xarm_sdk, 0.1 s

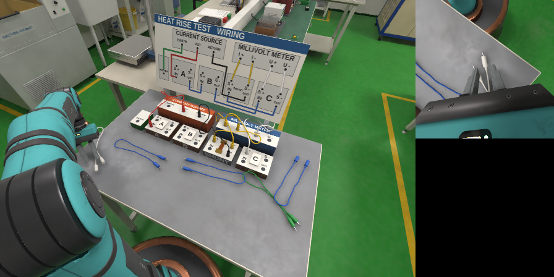R 401 352 850, -34 -25 -91, -59 81 0, 26. Camera 67 -167 1484, 64 13 -76, 21 -98 2
arm.set_servo_cartesian([401.3, 352.5, 849.6, -179.9, -25.1, -144.0])
arm.set_gripper_position(199)

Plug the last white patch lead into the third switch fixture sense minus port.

arm.set_servo_cartesian([394.8, 347.8, 834.8, -179.8, -25.1, -144.0])
